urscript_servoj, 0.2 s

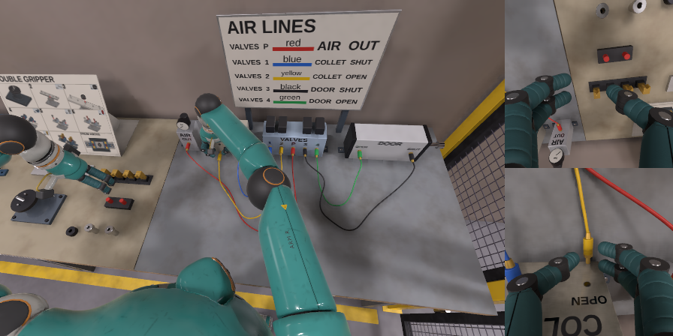R joints 93 5 -58 32 -106 85 127, 582 71 45, 6 11 -99, -11 99 10, 21, tips 0 -19 145, 12 18 147, -12 18 147. L joints 64 92 -33 126 -75 97 133, 348 320 201, 10 -1 -99, 16 99 0, 40, tips 0 29 145, 12 -28 147, -12 -28 146. Torso joints 485. Base. Camera 106 -171 732, 51 14 -85, 13 -99 -8
servoj([1.6201, 0.0865, -1.0122, 0.5654, -1.8528, 1.4777, 2.2203]) # right
rq_move(213) # right
set_thumb([0.000, -0.019, 0.145]) # right
set_index([0.012, 0.018, 0.147]) # right
set_middle([-0.012, 0.018, 0.147]) # right
servoj([1.1143, 1.6143, -0.5693, 2.1907, -1.3095, 1.7005, 2.3284]) # left
rq_move(174) # left
set_thumb([0.000, 0.029, 0.145]) # left
set_index([0.012, -0.028, 0.147]) # left
set_middle([-0.012, -0.028, 0.146]) # left
set_torso([0.485])
set_base([0.000, 0.000, 0.0000])

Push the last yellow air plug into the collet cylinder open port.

servoj([1.6446, 0.0338, -1.0399, 0.4871, -1.8707, 1.4834, 2.2066]) # right
set_middle([-0.012, 0.019, 0.146]) # right
rq_move(175) # left
set_base([0.000, 0.000, -0.0001])
